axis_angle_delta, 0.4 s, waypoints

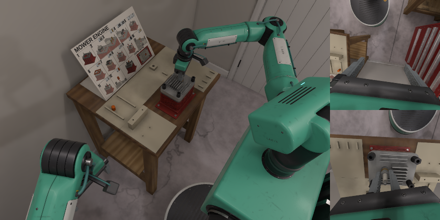R 508 -323 164, 0 1 -100, -23 97 1, 22. L 420 298 330, 0 0 -100, 0 100 0, 110. Base. Camera 181 337 971, 29 -47 -83, -82 -58 4

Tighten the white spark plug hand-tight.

right position: 0.0 0.0 0.0; rotation: 0.00 0.00 -1.00 54.4; gripper: 0.0
left position: 0.0 0.0 0.0
base: 0.0 0.0 0.0
